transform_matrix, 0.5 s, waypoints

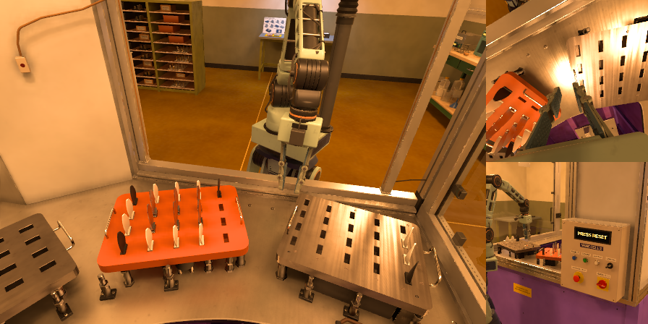R 410 263 200, 11 3 -99, -35 94 -1, 30. Base. Camera 946 520 637, -66 -52 -54, -63 77 3
matrix: -0.930 -0.350 0.114 0.410 -0.349 0.937 0.030 0.263 -0.117 -0.012 -0.993 0.200; gripper: 0.030
base: 0.000 0.000 0.000

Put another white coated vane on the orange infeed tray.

matrix: -0.985 -0.130 0.116 0.345 -0.129 0.992 0.012 0.452 -0.117 -0.003 -0.993 0.200
